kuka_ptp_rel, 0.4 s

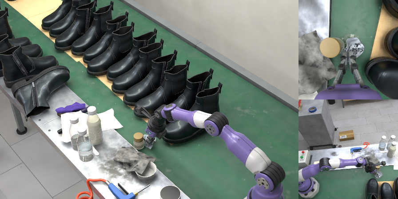R joints 36 60 55 0 45 0, 419 -305 13, 27 -20 -94, -59 -81 0, 1. Camera 211 1052 1402, 11 -75 -65, -99 -11 -4

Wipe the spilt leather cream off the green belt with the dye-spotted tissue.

PTP_REL {A1 -1.15, A2 -3.08, A3 5.91, A4 -0.01, A5 -2.79, A6 -0.12}
GRIP(0.0)
